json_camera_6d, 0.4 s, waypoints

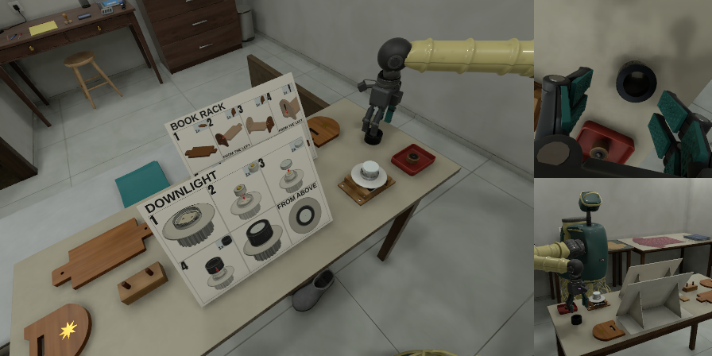R 374 -185 892, 11 65 75, 72 -57 40, 78. Camera 680, -11 -65 -75
{"arm": {"position": [0.374, -0.185, 0.892], "rotation": [-0.689, -0.494, 0.530, 0.717, -0.572, 0.399], "gripper": 0.078}}

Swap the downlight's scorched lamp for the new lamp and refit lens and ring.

{"arm": {"position": [0.387, -0.160, 0.947], "rotation": [-0.696, -0.493, 0.522, 0.710, -0.580, 0.399], "gripper": 0.078}}
